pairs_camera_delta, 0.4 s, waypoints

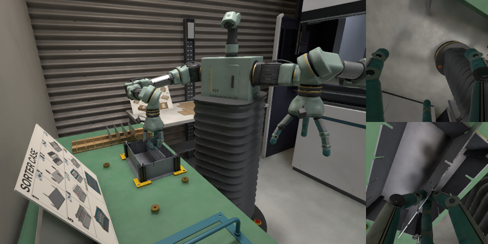R -130 115 919, 1 95 30, 87 -16 46, 0, tips 0 -9 146, 4 3 146, -6 3 146. L 377 62 640, 2 95 32, -99 -2 13, 142, tips 0 82 147, 71 -41 147, -71 -41 147. Base. Camera 472, -3 -95 -32

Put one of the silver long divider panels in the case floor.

R: position x=+1 y=+13 z=+5 grip=+11 thumb thumb_x=+0 thumb_y=+16 thumb_z=-9 index index_x=-20 index_y=-12 index_z=-15 middle middle_x=+19 middle_y=-11 middle_z=-14 | L: position x=+0 y=+0 z=+0 | base forward=+0 left=+0 turn_left=+0.0
